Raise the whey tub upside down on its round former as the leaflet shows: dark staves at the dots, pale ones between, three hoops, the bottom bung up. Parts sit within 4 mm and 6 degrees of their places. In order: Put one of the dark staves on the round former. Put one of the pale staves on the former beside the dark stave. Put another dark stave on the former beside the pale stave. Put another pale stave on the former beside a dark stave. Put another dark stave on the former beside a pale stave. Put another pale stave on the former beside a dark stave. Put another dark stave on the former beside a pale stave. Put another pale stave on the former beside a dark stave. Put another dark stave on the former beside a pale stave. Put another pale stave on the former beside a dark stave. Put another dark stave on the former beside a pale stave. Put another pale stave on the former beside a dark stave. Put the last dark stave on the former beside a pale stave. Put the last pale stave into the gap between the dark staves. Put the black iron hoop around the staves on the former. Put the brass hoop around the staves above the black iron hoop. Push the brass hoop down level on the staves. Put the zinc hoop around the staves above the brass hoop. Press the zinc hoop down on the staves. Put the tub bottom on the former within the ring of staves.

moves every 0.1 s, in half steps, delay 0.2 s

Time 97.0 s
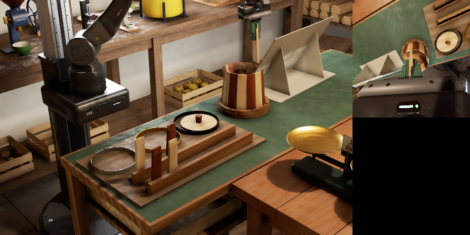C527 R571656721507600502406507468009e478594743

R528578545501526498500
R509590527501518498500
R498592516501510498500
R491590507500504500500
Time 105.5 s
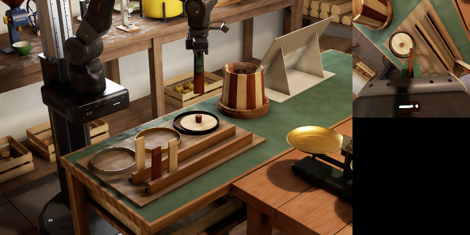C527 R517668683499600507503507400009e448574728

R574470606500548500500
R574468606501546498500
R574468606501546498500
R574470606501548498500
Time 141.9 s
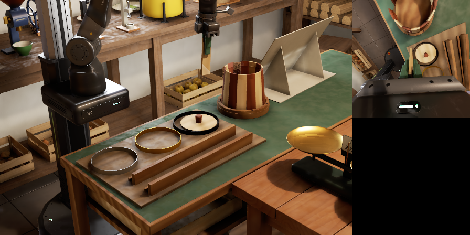C527 R523669723496600507539508408009e445571743

R563486606502510501500
R562500597502510501500
R557524576
R547546551501504498500
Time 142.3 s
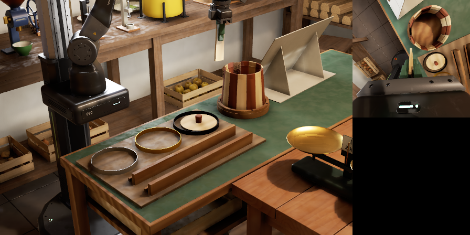C527 R539664749496600508531508405009e455576754

R539568523
R529582502501502498500
R519586483
R511578476
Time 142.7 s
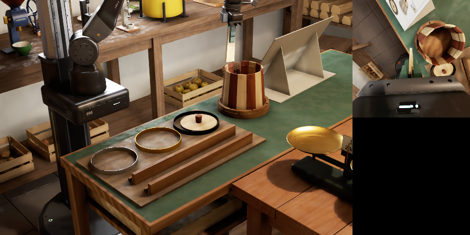C527 R549676759497600508528508404009e466584757

R504560478
R501542485
R499520491
hold
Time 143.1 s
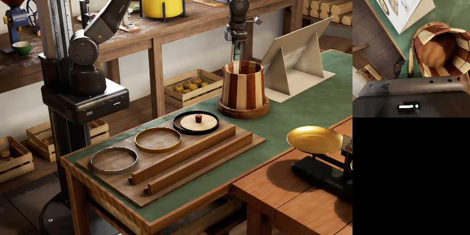C527 R551692755497600508528508404009e472589756

hold
hold
hold
hold
hold
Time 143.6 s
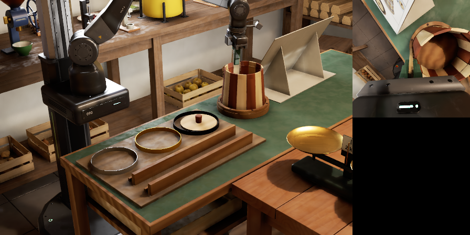C527 R551693754497600508528508404009e472589756

R496496499
hold
R496498499
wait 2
R499518496
R503536492501500498500
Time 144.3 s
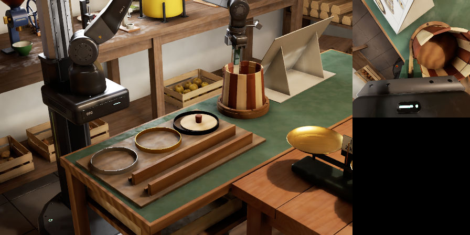C527 R551693754497600508528508404009e472589756

R503544492
R500540494
R499532497
R499522497
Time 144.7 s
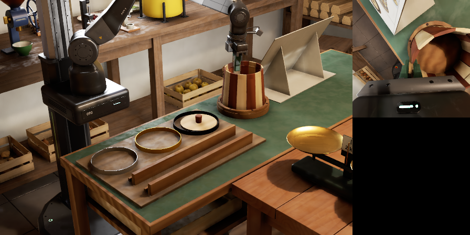C527 R552702752498600508528508404009e476592755

R498514499
R498510499500500500518
hold
hold
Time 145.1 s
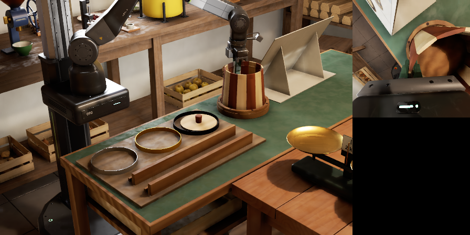C527 R552706752498600508528508404009e478594756

hold
hold
hold
R496496501
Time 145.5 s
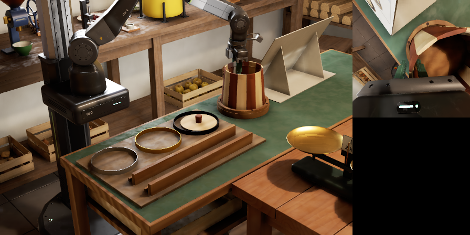C527 R552706752498600508528508404027e478594756

R496482499
R499464497
R498438495
R495420492500500500484
R485416482
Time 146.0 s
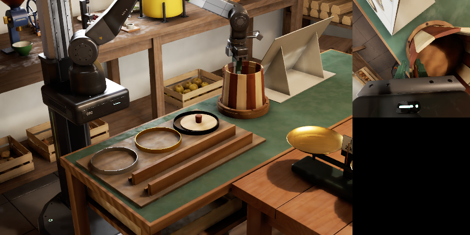C527 R552701752498600508528508404027e475591755

R470428472
R449454458
R431482449500498500500
R416510439500496500500
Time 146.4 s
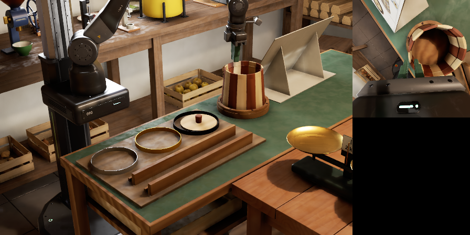C527 R548685747498600508528508404011e465583752

R407526434500494500500
R402534430499494502500
R402538430499496502500
R406546436499496502500
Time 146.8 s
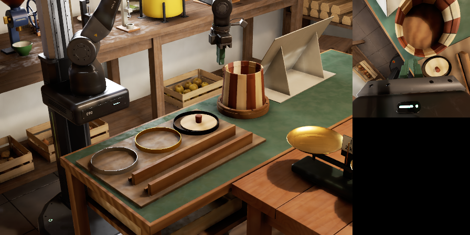C527 R530688734498600508531508405011e456576746

R414554443500496500500
R426566452500496500500
R435576461500496500500
R453582476499496502500
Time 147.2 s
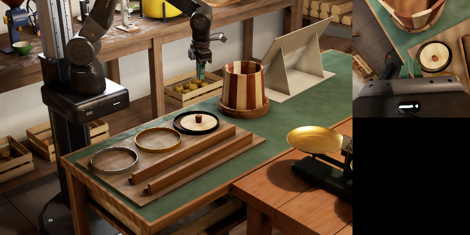C527 R511699720498600509534509406011e453575739

R471580487
R483564494
R490542498
R496520501
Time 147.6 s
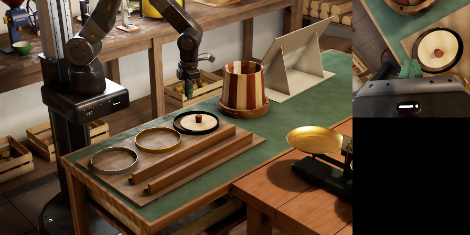C527 R503716716496600509536509407011e461581735

hold
hold
hold
R497508501
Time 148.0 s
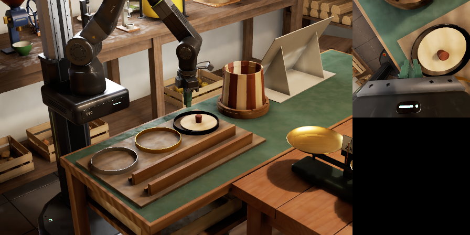C527 R502720715497600508536509407011e463582735

R499520504499500497500
R499530504
R497534503
R497532501
R497524501500500500489
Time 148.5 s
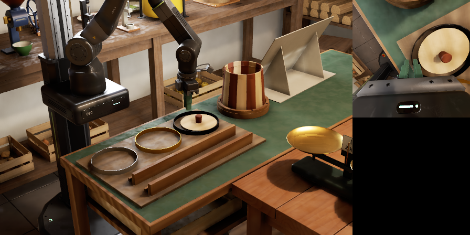C527 R502725716498600508536508407011e468586735

R497512501
hold
hold
R498496499
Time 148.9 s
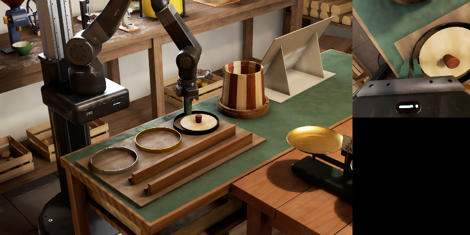C527 R502730716497600508536508407003e470588734

R498482499
R498460499
R497430501
R499402502
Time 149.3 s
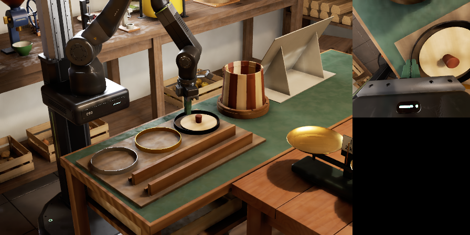C527 R502729716497600508536508407003e469587735

R502380505498498499500
R509372512500496500500
R523374523500496500500
R538386535500496500500
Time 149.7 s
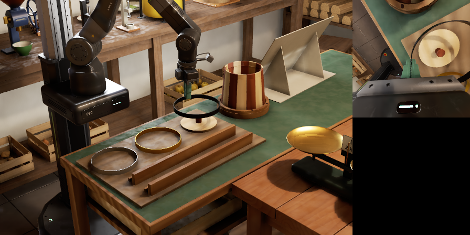C527 R503706717498600507537508407003e450574739

R557414549
R572444560500496500500
R585472571
R589486577500496500500
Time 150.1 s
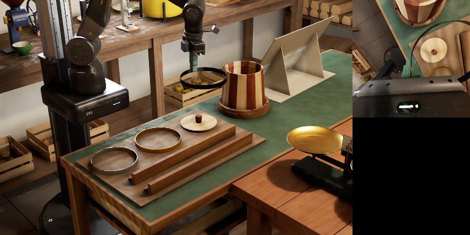C527 R513684726497600507539508408003e444571744

R589496577
R586504574501496498500
R579508569
R571510562
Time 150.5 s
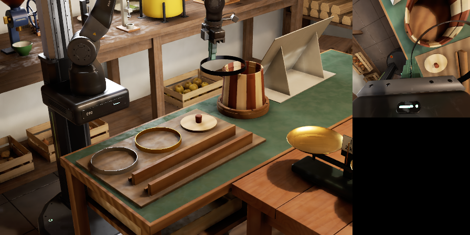C527 R532682742496600507541508409003e457577751

R555508548
R535506532
R516502514
R503500503
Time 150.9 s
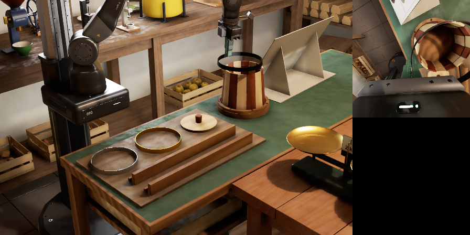C527 R546684754496600507542508410003e466584756

hold
hold
R495506496
R494516493498500499500
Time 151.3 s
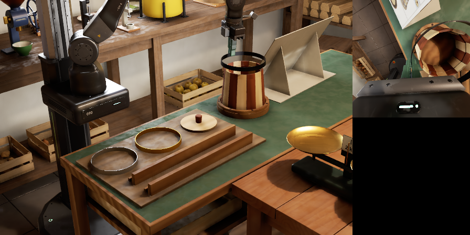C527 R548685755497600507542508410003e466584756

R495528496
R496534499
R498530499
R498522499501500498514
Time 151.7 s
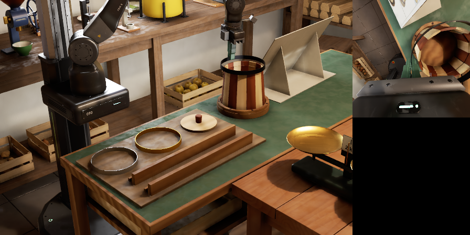C527 R547690755497600507542508410003e468586756

R498512499501500498507
hold
hold
hold
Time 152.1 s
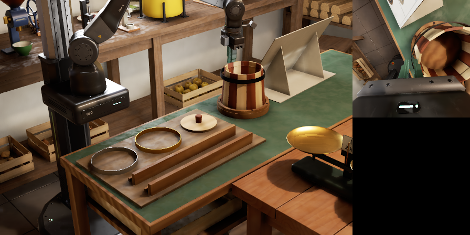C527 R547694755497600507542508410016e470587756

hold
R496496499
R496480499
R497464497
R491450488500500500505
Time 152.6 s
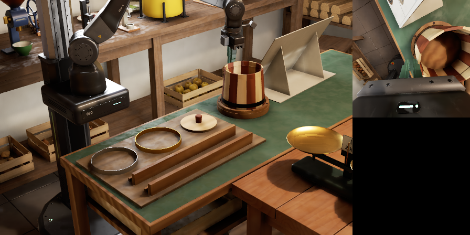C527 R547694755497600507542508410009e469587756

R482446479
R463468463
R442498449
R422524433499500502497
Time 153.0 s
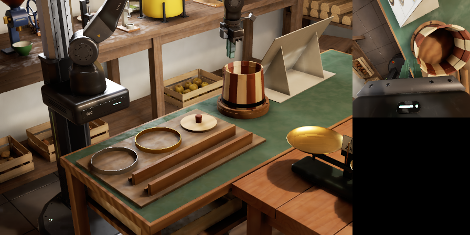C527 R546684752497600507542508410009e465583755

R411536423
R405542416
R404542414
R402542413
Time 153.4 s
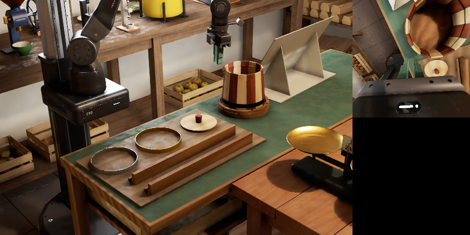C527 R528689736497600507542508410011e455576747

R401542415
R403542416
R403542416
R403542416
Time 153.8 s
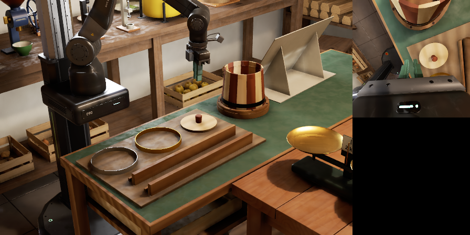C527 R507699718497600507542508410012e449574738

R403542416
R404542414
R406542414
R412540421
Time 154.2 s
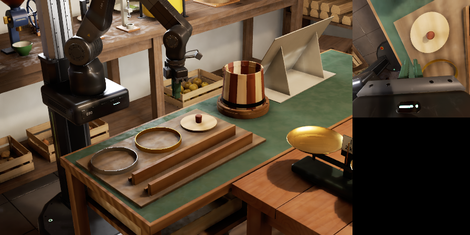C527 R487708699497600507542508410012e447574727

R422536433
R448534455
R472530477
R490518492
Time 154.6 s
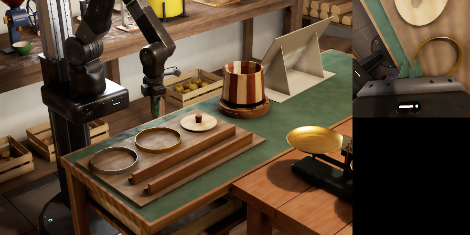C527 R469716684497600507542508410012e446577715

R496506499
R497500501500500500500
hold
R500498500
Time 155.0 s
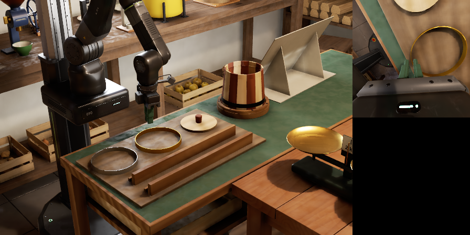C527 R467720682497600507542508410012e448579713

R500500500
R499510502
R499520504
R498532506
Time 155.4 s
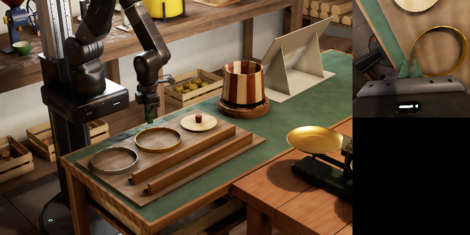C527 R467721682497600507542508410012e448579713

R498538506
R499534504
R497526503500500500489
R497512503
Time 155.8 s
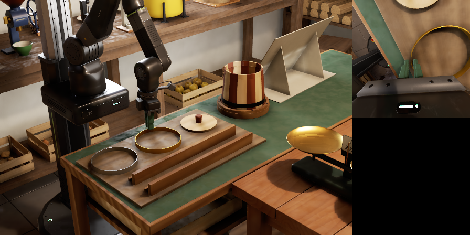C527 R467728683497600507542508410012e454584709

hold
hold
R497496501
R497482501
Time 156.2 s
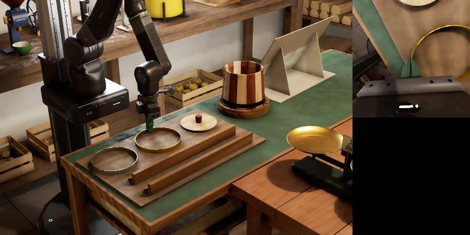C527 R467730683497600507542508410003e455585708

R499464502
R503442503
R511430510
R531430526
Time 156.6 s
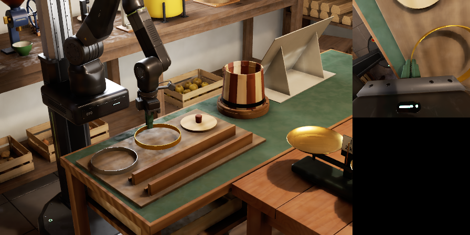C527 R467723683497600507542508410003e450580712

R550436544
R569434557
R580428568
R583426571
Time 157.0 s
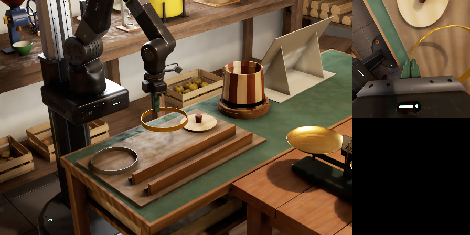C527 R477709691496600507542508410003e444573725

R583430571
R585436571
R586440572
R586448572
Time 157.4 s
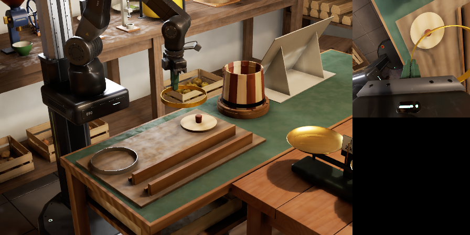C527 R495694707496600507542508410003e441570736

R586458572
R586468572
R585476571
R583482571
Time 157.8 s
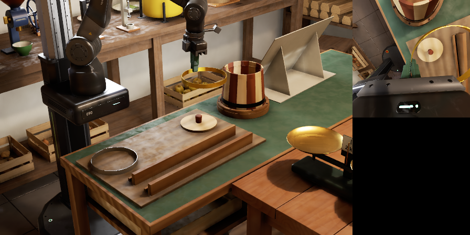C527 R514684722496600507542508410003e445571742

R583490571
R581496568
R578502565
R573508561
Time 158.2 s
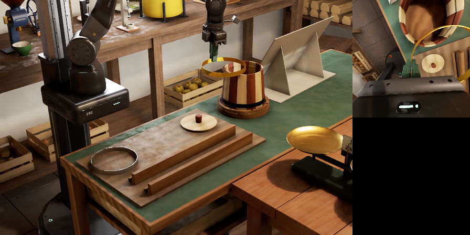C527 R533682738496600507542508410003e456577748

R569510557
R552510545
R533506531
R514502514
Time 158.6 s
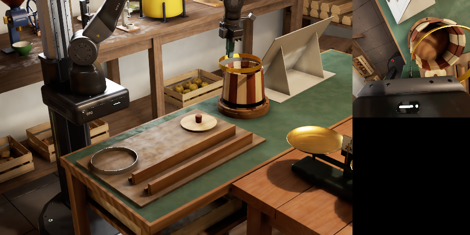C527 R548684750496600507542508410003e467584754

hold
hold
hold
R498502499506500502500
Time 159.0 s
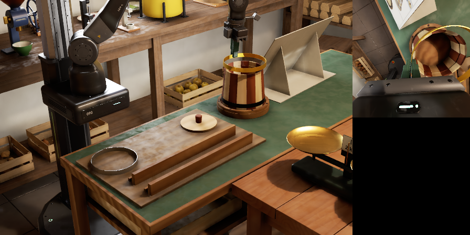C527 R550685752497600508542508410003e468586755

R498504499512500507500
R498508499516500508500
R498510499518500509500
R496510499521500508500
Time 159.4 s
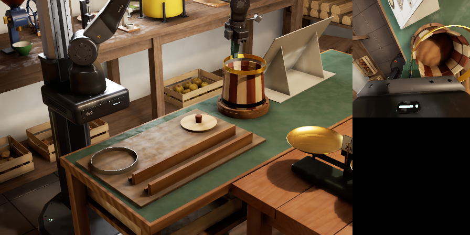C527 R550686752493599515542517411003e471587753

R497510497521500508500
R496508499518500509500
R499506497516500508500
R499504496516502508500
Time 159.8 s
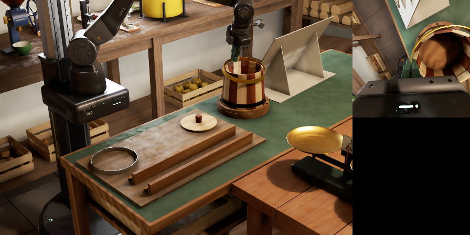C527 R550689751486595530540533414003e475591748

R501500492518502509523
R499500496513502505500
hold
hold
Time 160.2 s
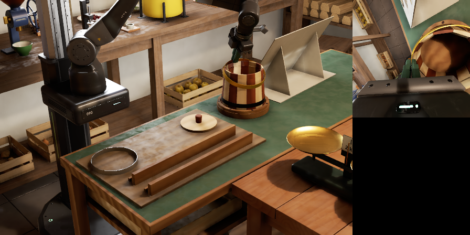C527 R550689751481589541537545419003e479595745

hold
hold
R496498501498500499500
R496498499487500495500
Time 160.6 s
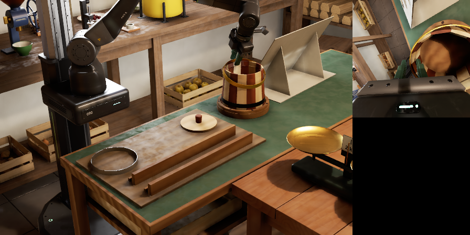C527 R550690750482589541537545419026e479595744

R499496497471500487500
R499492497453500478500
R499490497441500474500
R499490496447500476500
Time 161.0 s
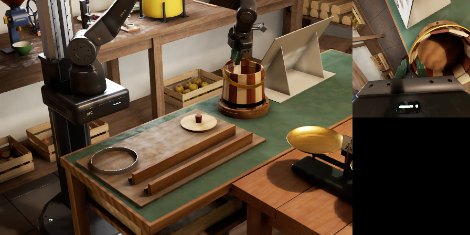C527 R550689750490597522540524412026e474590750

R501492492460500481500
R505496487479500488500
R505500487491498495500
R502504490
